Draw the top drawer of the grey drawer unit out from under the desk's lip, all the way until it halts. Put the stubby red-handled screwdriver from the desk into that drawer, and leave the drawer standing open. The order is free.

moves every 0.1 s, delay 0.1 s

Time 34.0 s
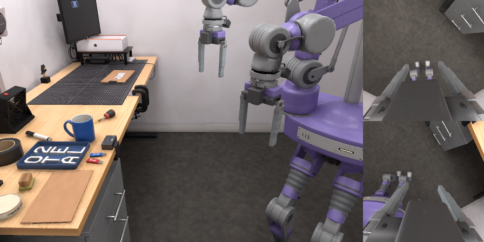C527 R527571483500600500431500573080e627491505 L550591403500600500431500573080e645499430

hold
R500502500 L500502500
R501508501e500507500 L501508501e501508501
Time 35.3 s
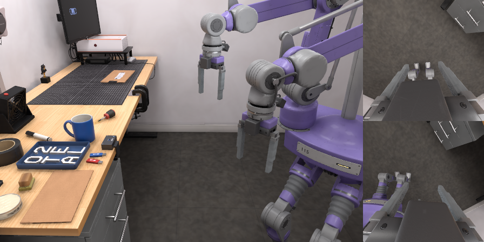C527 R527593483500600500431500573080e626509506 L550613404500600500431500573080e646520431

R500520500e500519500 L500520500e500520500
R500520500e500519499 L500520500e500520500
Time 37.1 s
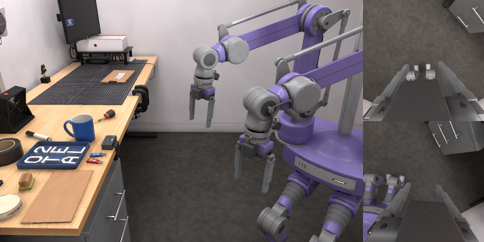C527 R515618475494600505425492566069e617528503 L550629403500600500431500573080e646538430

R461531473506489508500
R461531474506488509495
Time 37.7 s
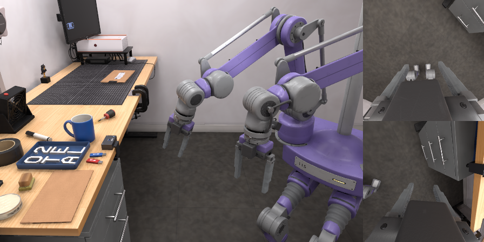C527 R490638458473595516414468541054e593536492 L550629403500600500431500573080e646538430

R461535482507488509500
R460537485507489509500
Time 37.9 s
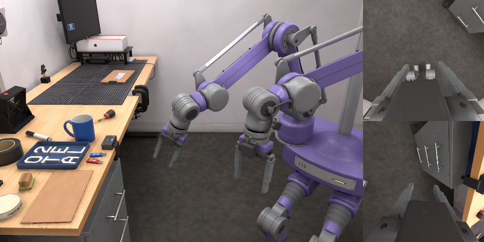C527 R481646453465592518413461531054e585540488 L550629403500600500431500573080e646538430

R461538488506489509500
R462539491506489508503
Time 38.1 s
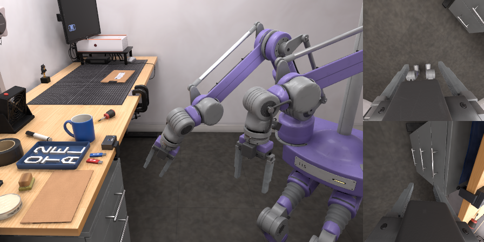C527 R472654450457588519414454521054e578546483 L550629403500600500431500573080e646538430

R463540495506489507500
R464541499505491506500
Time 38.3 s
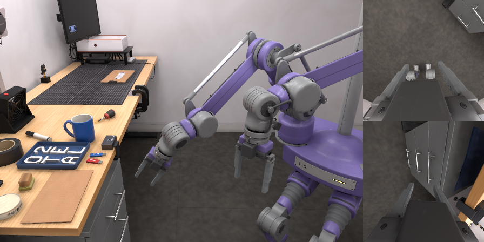C527 R464663449451585520415448512057e571553479 L550629403500600500431500573080e646538430

R467540502503494505495
R471538504502497503500
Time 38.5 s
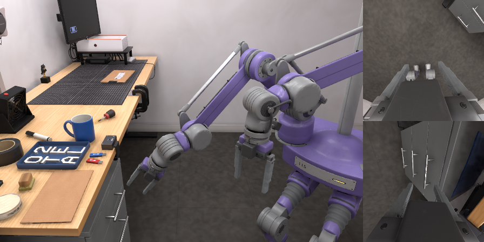C527 R456672449446582519417444505057e565561477 L550629403500600500431500573080e646538430

R479529505
R487518503
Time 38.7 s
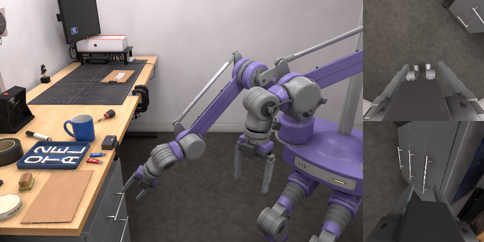C527 R450680450444581520418443502052e560569475 L550629403500600500431500573080e646538430

R494508501499499500500
hold
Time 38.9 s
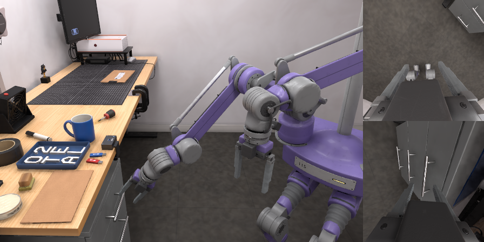C527 R448683450444581519418443502052e557574475 L550629403500600500431500573080e646538430

R500500501500500500500
hold
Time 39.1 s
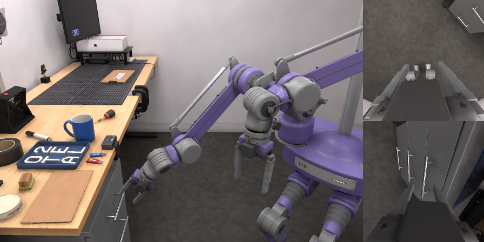C527 R447683450444581519418443502052e557574475 L550629403500600500431500573080e646538430

R499501500500500500490
R497504501
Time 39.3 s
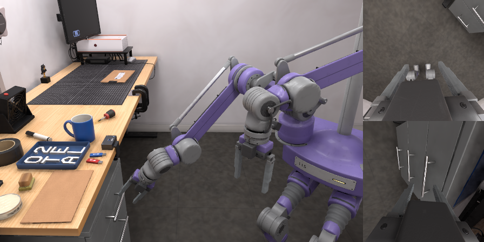C527 R447683450444581519418443502052e557574475 L550629403500600500431500573080e646538430

R493509503500500500481
R487518505
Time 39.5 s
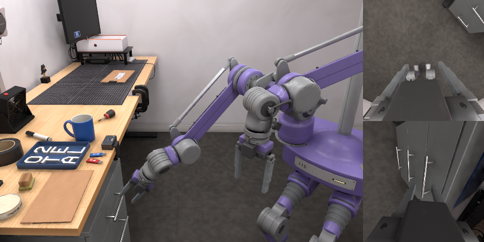C527 R447685451444581519418443502035e556575475 L550629403500600500431500573080e646538430

R482524507
R482525507
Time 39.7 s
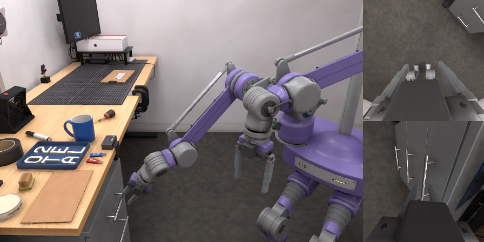C527 R443689452444581519418443502028e554579475 L550629403500600500431500573080e646538430

R484523505
R488517504
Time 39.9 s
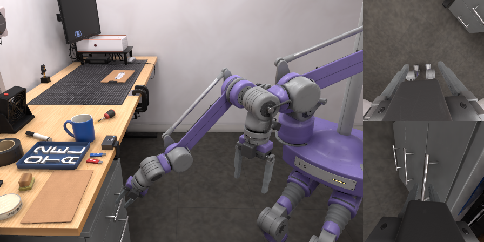C527 R439695453444581519418443502028e551585476 L550629403500600500431500573080e646538430

R492511503500500500478
R496506502
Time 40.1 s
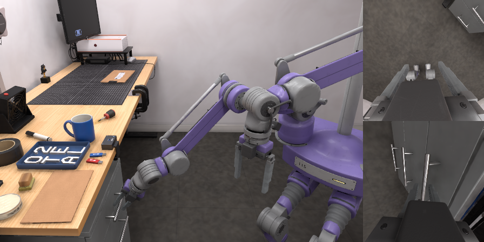C527 R437698454444581519418443502028e549590476 L550629403500600500431500573080e646538430

R498503500
hold
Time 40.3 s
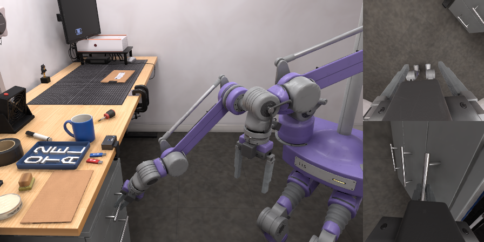C527 R436699455444581519418443502012e548591476 L550629403500600500431500573080e646538430

hold
hold
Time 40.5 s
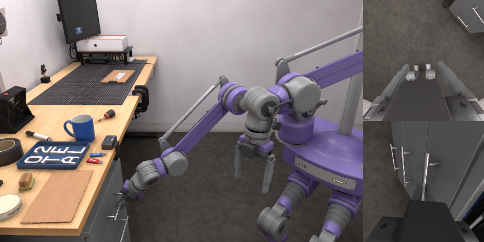C527 R436699455444581519418443502012e548591476 L550629403500600500431500573080e646538430

hold
hold
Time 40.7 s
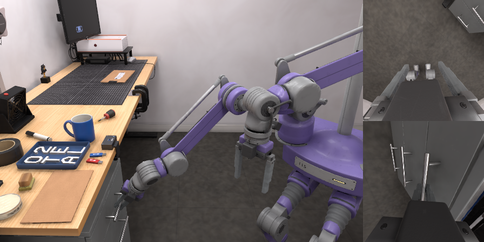C527 R436699455444581519418443502012e548591476 L550629403500600500431500573080e646538430

hold
hold
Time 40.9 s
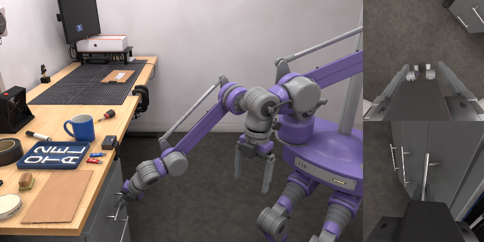C527 R436699455444581519418443502012e548591476 L550629403500600500431500573080e646538430

hold
R506503500500500499500
